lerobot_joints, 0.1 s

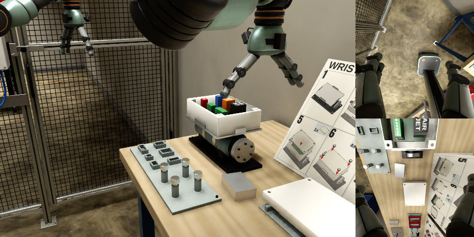R joints 11 39 92 40 -102 30, 464 -452 204, 0 0 -100, 87 -49 0, 126, tips 0 -102 126, 12 102 129, -12 102 129. L joints 28 9 87 9 -115 89, 548 298 241, 0 0 -100, 0 -100 0, 126, tips 0 75 145, 12 -74 147, -12 -74 147. Torso joints 932. Base. Camera -179 -666 384, 77 54 -34, 57 -82 -1
{"right_j1.pos": 10.6, "right_j2.pos": 39.4, "right_j3.pos": 92.1, "right_j4.pos": 39.7, "right_j5.pos": -101.8, "right_j6.pos": 30.4, "right_grip.pos": 100, "right_thumb_x.pos": 0.0, "right_thumb_y.pos": -101.9, "right_thumb_z.pos": 125.7, "right_index_x.pos": 11.5, "right_index_y.pos": 102.5, "right_index_z.pos": 128.7, "right_middle_x.pos": -11.5, "right_middle_y.pos": 101.8, "right_middle_z.pos": 128.9, "left_j1.pos": 28.3, "left_j2.pos": 9.4, "left_j3.pos": 87.1, "left_j4.pos": 9.2, "left_j5.pos": -115.3, "left_j6.pos": 89.5, "left_grip.pos": 100, "left_thumb_x.pos": 0.0, "left_thumb_y.pos": 75.1, "left_thumb_z.pos": 145.4, "left_index_x.pos": 11.5, "left_index_y.pos": -74.1, "left_index_z.pos": 146.5, "left_middle_x.pos": -11.5, "left_middle_y.pos": -74.1, "left_middle_z.pos": 146.5, "t1.pos": 932.0, "forward.pos": 0.0, "left.pos": 0.0, "turn_left.pos": 0.0}

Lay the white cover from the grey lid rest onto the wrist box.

{"right_j1.pos": 9.3, "right_j2.pos": 41.0, "right_j3.pos": 91.7, "right_j4.pos": 41.1, "right_j5.pos": -100.1, "right_j6.pos": 30.2, "right_grip.pos": 100, "right_thumb_x.pos": 0.0, "right_thumb_y.pos": -89.4, "right_thumb_z.pos": 136.2, "right_index_x.pos": 11.5, "right_index_y.pos": 88.7, "right_index_z.pos": 136.8, "right_middle_x.pos": -11.5, "right_middle_y.pos": 88.1, "right_middle_z.pos": 137.4, "left_j1.pos": 28.2, "left_j2.pos": 9.4, "left_j3.pos": 87.3, "left_j4.pos": 9.3, "left_j5.pos": -115.3, "left_j6.pos": 89.5, "left_grip.pos": 100, "left_thumb_x.pos": 0.0, "left_thumb_y.pos": 75.2, "left_thumb_z.pos": 145.4, "left_index_x.pos": 11.5, "left_index_y.pos": -74.1, "left_index_z.pos": 146.5, "left_middle_x.pos": -11.5, "left_middle_y.pos": -74.1, "left_middle_z.pos": 146.5, "t1.pos": 932.0, "forward.pos": 0.1, "left.pos": 0.1, "turn_left.pos": 0.0}
